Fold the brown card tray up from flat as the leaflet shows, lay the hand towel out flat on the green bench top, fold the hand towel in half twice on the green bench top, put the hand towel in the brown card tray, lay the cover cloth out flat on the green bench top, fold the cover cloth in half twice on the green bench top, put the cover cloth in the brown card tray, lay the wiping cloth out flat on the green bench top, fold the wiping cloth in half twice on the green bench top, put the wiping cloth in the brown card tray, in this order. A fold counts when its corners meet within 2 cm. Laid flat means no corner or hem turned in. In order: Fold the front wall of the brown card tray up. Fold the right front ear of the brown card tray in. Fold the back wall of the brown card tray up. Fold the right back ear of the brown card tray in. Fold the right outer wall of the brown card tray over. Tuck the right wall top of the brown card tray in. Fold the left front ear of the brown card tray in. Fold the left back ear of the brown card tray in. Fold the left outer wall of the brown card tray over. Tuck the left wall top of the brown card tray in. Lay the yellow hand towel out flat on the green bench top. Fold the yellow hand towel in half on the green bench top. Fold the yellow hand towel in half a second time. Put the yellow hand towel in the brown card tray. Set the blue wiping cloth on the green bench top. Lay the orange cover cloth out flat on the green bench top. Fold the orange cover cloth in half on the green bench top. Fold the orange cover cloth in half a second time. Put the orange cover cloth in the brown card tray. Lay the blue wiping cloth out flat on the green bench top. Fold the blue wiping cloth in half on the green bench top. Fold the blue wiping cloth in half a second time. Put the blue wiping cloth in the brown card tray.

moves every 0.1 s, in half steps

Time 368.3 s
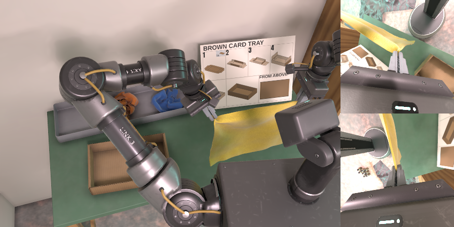C552 R602713426485599494488504599003e667624400 L531713414544590497418539457003e445638385

R517532465491492495500 L519534448483490504500
R519536460491490495500 L520536446483490504500
R518542455490488494500e499510510 L520540443482490506500
R519548450490488494500 L518546439478490507500
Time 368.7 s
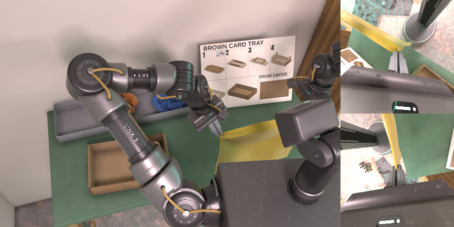C552 R606722417490599487481511597003e668627401 L536722402541590488421529446003e448639389

R518558452490486494500 L517558441477492509500
R514568459490486494500 L515568449478494507500e536526550
R510578477 L511578472488496505500
R505584494 L505584491
